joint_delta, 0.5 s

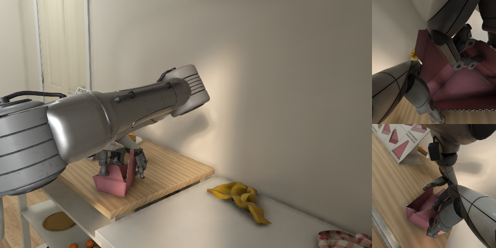R joints 96 26 -105 113 46 -70 117, 581 90 74, 0 -1 -100, 99 12 0, 0, tips 16 31 122, 22 45 119, 7 49 68, -11 46 60. L joints 51 35 -42 89 76 -70 -26, 693 101 33, 0 0 -100, -28 96 0, 82, tips 9 7 134, 25 -109 136, 6 -74 135, -12 -87 131. Torso joints 755. Base. Camera -103 -596 527, 84 48 -27, 51 -86 6

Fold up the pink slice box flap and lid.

R499500499499498500501500t501508498i500499499m500499500r500499501 L497501501505498502506485t497498500i500502500m501503499r500500500 B500500500
